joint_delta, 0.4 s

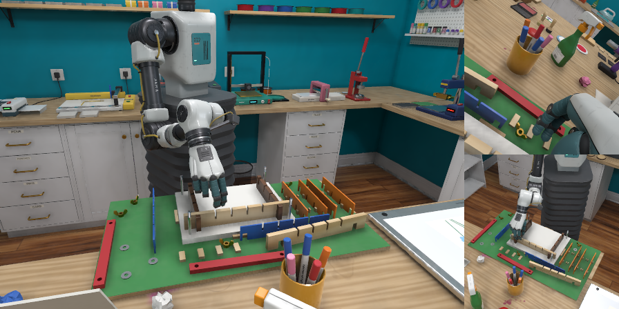R joints 11 7 110 -5 -85 29, 480 -295 124, 5 9 -99, 89 -46 0, 26, tips 15 26 124, 24 67 125, 7 68 126, -10 40 66, -21 39 61. Torso joints 462. Base. Camera 971 -729 522, -65 65 -39, 70 72 2

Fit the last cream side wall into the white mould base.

R636420320415536413501t500500500i500500500m500500500r500500500l500500500 B500500500
